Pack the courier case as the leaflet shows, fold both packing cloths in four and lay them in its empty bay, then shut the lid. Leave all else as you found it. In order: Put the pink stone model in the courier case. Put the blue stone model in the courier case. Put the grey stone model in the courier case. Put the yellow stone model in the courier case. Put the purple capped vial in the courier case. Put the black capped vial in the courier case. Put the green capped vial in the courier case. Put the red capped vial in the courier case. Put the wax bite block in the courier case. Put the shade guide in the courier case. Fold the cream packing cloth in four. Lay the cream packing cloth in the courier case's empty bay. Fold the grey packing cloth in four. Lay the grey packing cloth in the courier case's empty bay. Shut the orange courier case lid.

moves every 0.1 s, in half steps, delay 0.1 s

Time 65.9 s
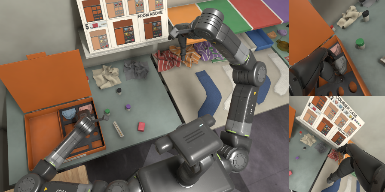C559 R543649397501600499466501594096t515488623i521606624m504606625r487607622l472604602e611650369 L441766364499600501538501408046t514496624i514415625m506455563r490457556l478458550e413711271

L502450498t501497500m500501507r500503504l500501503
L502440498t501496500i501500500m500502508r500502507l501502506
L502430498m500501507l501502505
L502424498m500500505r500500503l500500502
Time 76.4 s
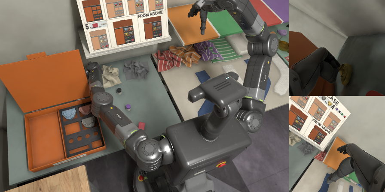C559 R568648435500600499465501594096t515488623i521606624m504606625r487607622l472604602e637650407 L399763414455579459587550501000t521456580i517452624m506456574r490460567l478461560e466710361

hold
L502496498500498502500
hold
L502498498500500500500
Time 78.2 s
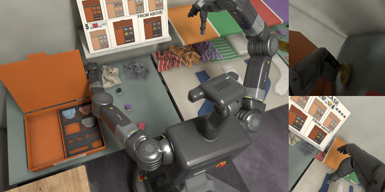C559 R568648435500600499465501594096t515488623i521606624m504606625r487607622l472604602e637650407 L400764414456580459588548501000t521456580i517452624m506457574r490460567l478461560e466711361

L504508496
L504510498
L502510498
L502512496
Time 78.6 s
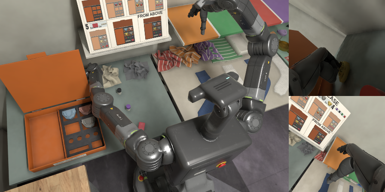C559 R568648435500600499465501594096t515488623i521606624m504606625r487607622l472604602e637650407 L401766414457580459588548501000t521456580i517451625m506457574r490460567l478461560e466712361

L500514496
hold
Li501504499
hold
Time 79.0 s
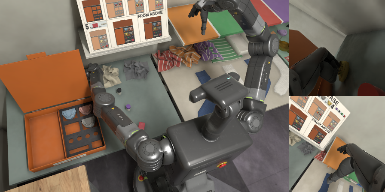C559 R569649435500600499465501594096t515488623i521606624m504606625r487607622l472604602e637650407 L401766414457580459588548501000t521456580i517449625m506457574r490460567l478461560e467712362

Li501505498
hold
hold
Li500503499
hold
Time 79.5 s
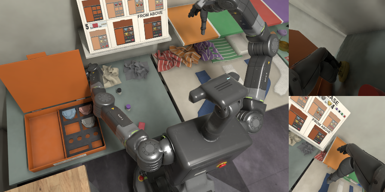C559 R568649435500600499465501594096t515488623i521606624m504606625r487607622l472604602e637650407 L401766414457580459588548501000t521456580i517451625m506457574r490460567l478461560e467712362

hold
hold
hold
Li501503499
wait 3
Li500504499
hold
hold
L502508496i501506498
L504502496i501507497
L512502499
L520502501i501508497
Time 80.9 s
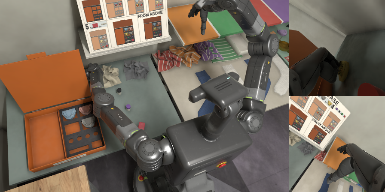C559 R568649435500600499465501594096t515488623i521606624m504606625r487607622l472604602e637650407 L401766414457580459588548501000t521456580i517450625m506457574r490460567l478461560e466712361

L526502504i502510496
L526504504
L524504504i501508497
L524504504i501507497
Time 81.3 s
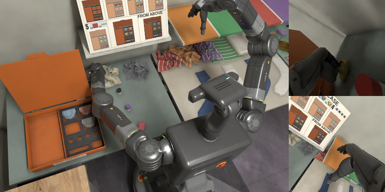C559 R568648435500600499465501594096t515488623i521606624m504606625r487607622l472604602e637650407 L405766415457580459588548501000t521456580i517453624m506457574r490460567l478461560e466711361

L526504504i501507497
L526504504
L530504504i501507497
L530506504e506496506
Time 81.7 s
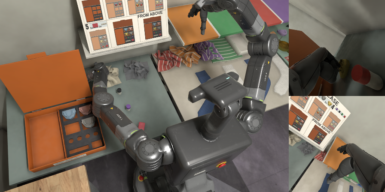C559 R568648435500600499465501594096t515488623i521606624m504606625r487607622l472604602e637650407 L410766416457580459588548501000t521456580i518454624m506457574r490460567l478461560e466711362

L532504504e506496506
L532504504e506498504
L534504502e506500504
L532504500
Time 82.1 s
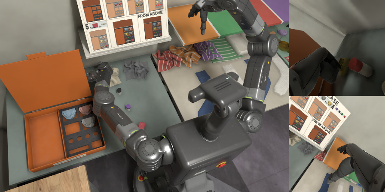C559 R568648435500600499465501594096t515488623i521606624m504606625r487607622l472604602e636650407 L416766417457580459588548501000t521456580i518455623m506457574r490460567l478461560e467710363

L534504500i501505498
L530502500i500499501
L518498499i499496502
Li499496502
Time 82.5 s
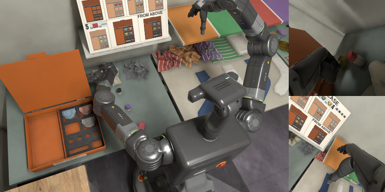C559 R568649435500600499465501594096t515488623i521606624m504606625r487607622l472604602e637650407 L422767418457581459588547501000t521456580i518459622m506457574r490460567l478461560e467710363

L502498498i499496501
hold
hold
hold
L498486496
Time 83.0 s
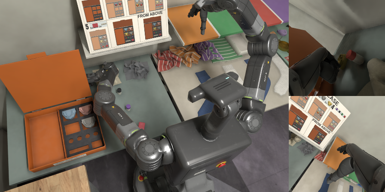C559 R568648435500600499465501594096t515488623i521606624m504606625r487607622l472604602e637650407 L423767418457581459588547501000t521456580i518455624m506457574r490460567l478461560e468710363

L494478496
L484480493i500498501
L475490490
L467496490
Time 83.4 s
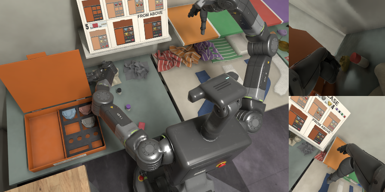C559 R568648435500600499465501594096t515488623i521606624m504606625r487607622l472604602e637650407 L421764417457581459588547501000t521456580i518454624m506457574r490460567l478461560e466709362

L465498490i499498501
L469502490
L473504490
L482506493i500499500
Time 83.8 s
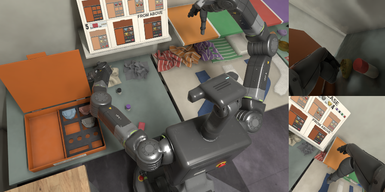C559 R568648435500600499465501594096t515488623i521606624m504606625r487607622l472604602e637650407 L413764416457581459588547501000t521456580i517453624m506457574r490460567l478461560e464709360

L494508498
L500512500
L502512500i500498501
L502510498
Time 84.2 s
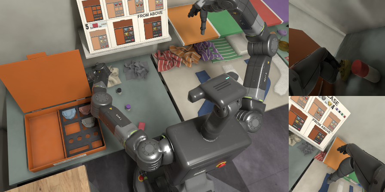C559 R568648435500600499465501594096t515488623i521606624m504606625r487607622l472604602e637650407 L412766415457580459588548501000t521456580i518454624m506457574r490460567l478461560e465710361

L500510498i500498501
Li500499500
hold
hold
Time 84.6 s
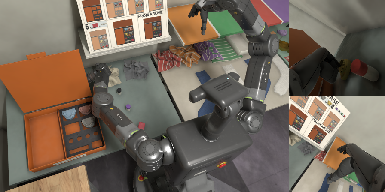C559 R569649435500600499465501594096t515488623i521606624m504606625r487607622l472604602e637650407 L412766415457580459588548501000t521456580i517451625m506457574r490460567l478461560e466711361

L506510498500502498500i500498501
L514510499502504498500i499497501
L520510499502506498500
L520506499502506498500i501504499
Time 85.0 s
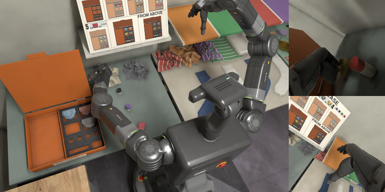C559 R568649435500600499465501594096t515488623i521606624m504606625r487607622l472604602e636650407 L414767416456581460588548500000t521456580i516445626m506457574r490460567l478461560e465711360

L524502500502506498500i501509498
L526502502502506498500i502511497
L526504502502504498500i502512497e500492500
L524504500502504498500i502512496
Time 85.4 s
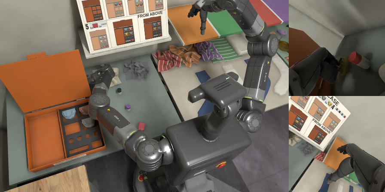C559 R568648435500600499465501594096t515488623i521606624m504606625r487607622l472604602e636650407 L418767416455581463588548497000t521456580i516446626m506457574r490460567l478461560e462710359

L526504500500506498500i502510497
L526506496500506498500i502511496
L526506496502508496500i502509497
L526504496502508496500i502511496
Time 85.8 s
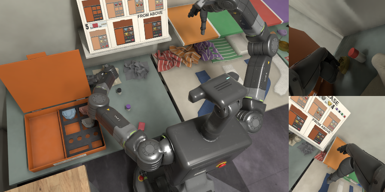C559 R568649435500600499465501594096t515488623i521606624m504606625r487607622l472604602e637650407 L423766417453582466588548495000t521456580i517448626m506457574r490460567l478461560e461708358

L526506496502510496500
L526506496502510498500i501511496
L524502496502508498500i500504499
L522496493502508498500i500499501
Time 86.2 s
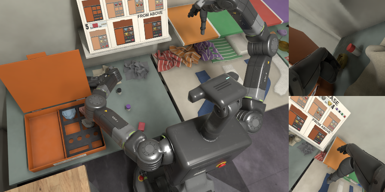C559 R568649435500600499465501594096t515488623i521606624m504606625r487607622l472604602e637650407 L428768416452583471588547489000t521456580i518458622m506457574r490460567l478461560e459708355

L523494491502508498500i499496501
L525496492502508498500i500498501
L524498496502508498500i499496502
L522498495502506500500i500498501
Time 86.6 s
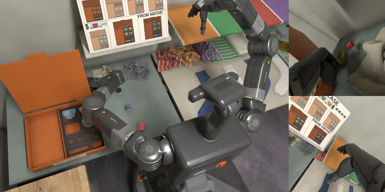C559 R568648435500600499465501594096t515488623i521606624m504606625r487607622l472604602e637650407 L433767415452584475588545485000t521456580i518454624m506457574r490460567l478461560e457707353

L516496497502504500500i500499500
hold
hold
hold
